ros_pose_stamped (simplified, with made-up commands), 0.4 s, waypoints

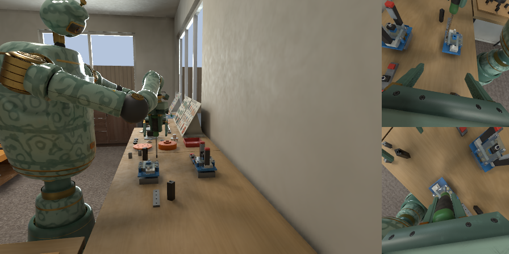R 409 67 1003, 4 8 -100, 92 -39 0, 29. L 397 242 940, 0 -71 -71, -100 0 0, 100. Base. Camera 455 -958 1216, 11 97 -20, 99 -11 1
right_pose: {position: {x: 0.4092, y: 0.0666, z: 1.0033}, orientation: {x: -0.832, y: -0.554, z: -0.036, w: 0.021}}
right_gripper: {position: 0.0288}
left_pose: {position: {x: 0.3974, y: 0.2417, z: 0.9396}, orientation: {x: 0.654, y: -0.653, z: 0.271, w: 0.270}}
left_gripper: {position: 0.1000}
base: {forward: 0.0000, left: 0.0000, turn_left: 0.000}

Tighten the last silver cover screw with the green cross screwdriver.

right_pose: {position: {x: 0.4106, y: 0.0674, z: 0.9965}, orientation: {x: -0.832, y: -0.554, z: -0.036, w: 0.021}}
right_gripper: {position: 0.0000}
left_pose: {position: {x: 0.3971, y: 0.2415, z: 0.9400}, orientation: {x: 0.654, y: -0.652, z: 0.272, w: 0.268}}
base: {forward: 0.0002, left: -0.0001, turn_left: 0.000}
